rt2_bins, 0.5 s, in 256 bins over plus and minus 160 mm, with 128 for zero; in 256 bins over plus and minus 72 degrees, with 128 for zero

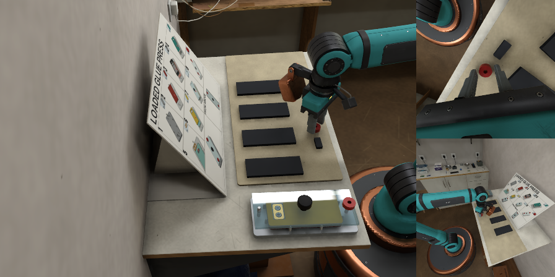R 396 137 29, 0 0 -100, 38 93 0, 36. Camera 380 974 832, 25 -64 -73, -95 -31 -5

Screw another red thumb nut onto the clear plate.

0 128 128 125 128 128 128 171
